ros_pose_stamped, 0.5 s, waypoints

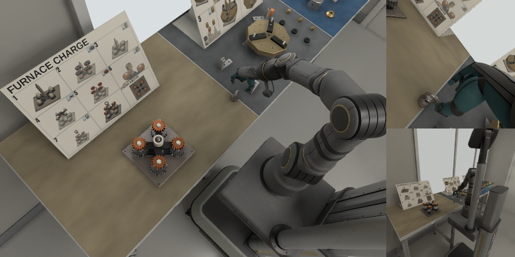R 375 -141 93, 0 0 -100, 99 17 0, 28, tips 12 11 104, 12 68 105, 6 36 62. Base. Camera 192 429 912, 21 -36 -91, -73 -68 10
pose: {position: {x: 0.3755, y: -0.1412, z: 0.0934}, orientation: {x: -0.645, y: -0.764, z: -0.001, w: 0.002}}
gripper: {position: 0.0282}
thumb: {thumb_x: 0.0124, thumb_y: 0.0112, thumb_z: 0.1041}
index: {index_x: 0.0124, index_y: 0.0676, index_z: 0.1054}
middle: {middle_x: 0.0056, middle_y: 0.0363, middle_z: 0.0624}
base: {forward: 0.0000, left: 0.0000, turn_left: 0.000}

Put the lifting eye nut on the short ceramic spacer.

pose: {position: {x: 0.3765, y: -0.1404, z: 0.0462}, orientation: {x: -0.638, y: -0.770, z: 0.003, w: 0.002}}
gripper: {position: 0.0153}
thumb: {thumb_x: 0.0130, thumb_y: 0.0193, thumb_z: 0.1037}
index: {index_x: 0.0129, index_y: 0.0582, index_z: 0.1050}
middle: {middle_x: 0.0056, middle_y: 0.0364, middle_z: 0.0618}
base: {forward: 0.0001, left: -0.0009, turn_left: 0.000}
